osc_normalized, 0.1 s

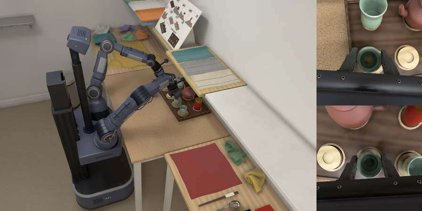R 600 -60 859, 39 8 -92, 21 -98 1, 47. L 600 152 880, 57 -9 -82, -16 -99 0, 47. Base. Camera -40 -1308 1993, 28 70 -65, 94 -34 3

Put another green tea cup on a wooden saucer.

[0.000, 0.000, 0.000, 0.000, 0.000, 0.000, 0.19, -0.009, -0.020, -0.017, 0.001, -0.004, -0.004, 0.19, 0.000, 0.000, 0.000]
